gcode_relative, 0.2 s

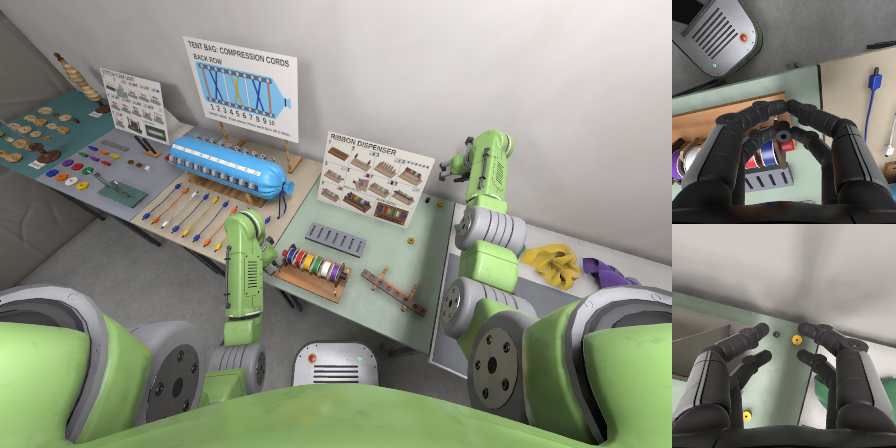R 729 -441 192, 47 -5 -88, -12 -99 -1, 31, tips 18 -23 146, 18 23 146, -18 23 146, -18 -23 146. L 398 226 93, 1 0 -100, 60 80 1, 0, tips 18 8 143, 18 -4 142, -18 -14 145, -18 14 145. Base. Head 0 57. Camera 103 -1 817, 54 0 -84, 0 -100 0

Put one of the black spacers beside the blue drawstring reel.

T1 G91 G1 X0.0 Y0.0 Z0.0 A0.0 B0.0 C0.0 S30.7
T2 G91 G1 X-6.3 Y-5.6 Z-1.6 A0.3 B0.4 C7.1 S0.0
T2 M100 (thumb) 0.0 -0.5 -1.0
T2 M100 (ring) 0.0 0.4 0.9
